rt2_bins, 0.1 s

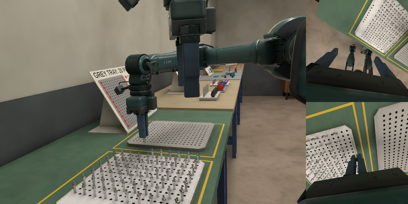R 506 -187 83, 0 0 -100, -33 -94 0, 7. L 397 126 268, 0 0 -100, 0 -100 0, 110. Base. Camera 436 520 319, 5 -98 -19, -100 -4 -7

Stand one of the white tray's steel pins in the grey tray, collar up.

0 127 111 130 128 128 128 254 128 128 128 128 128 128 0 128 128 128
